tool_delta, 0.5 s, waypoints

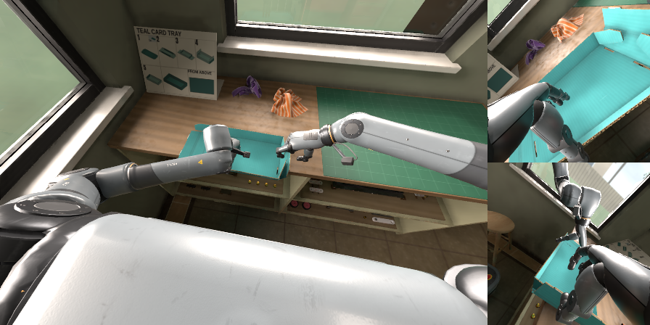R 167 502 310, -16 99 3, -96 -17 21, 28, tips 17 16 108, 27 77 109, 6 44 75, -13 40 67. L -47 575 344, -7 98 -19, -23 -21 -95, 96, tips 17 13 122, 29 -106 123, 6 -107 124, -18 -107 121. Base. Head 10 60. Camera 1423, 0 87 50, 100 0 0

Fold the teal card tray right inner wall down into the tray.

R500500500500500500501t501500499i500500500m500500500r500500500 L503494533504503496500t500500500i500500500m500500501r500500500 B500500501 E499500
